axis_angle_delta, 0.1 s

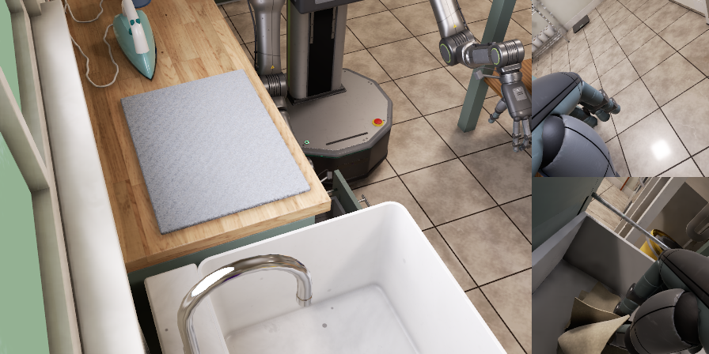R 675 -320 307, 22 -1 -97, 97 -6 22, 0, tips 20 48 149, 22 66 151, 7 54 75, -12 51 67, -26 50 60. L 728 266 635, 0 0 -100, -100 0 0, 114, tips 18 13 147, 25 -124 148, 5 -124 149, -15 -125 145, -33 -123 122. Camera 1721 -848 1879, -64 21 -73, 34 94 -3

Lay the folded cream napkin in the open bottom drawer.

right position: -2.3 -0.1 -1.9; rotation: 0.18 0.97 0.16 6.3; thumb: 0.0 2.6 -1.1; index: 0.1 -2.6 -1.1; middle: 0.0 -0.1 0.1; ring: -0.1 0.0 0.1; little: 0.1 0.0 0.0
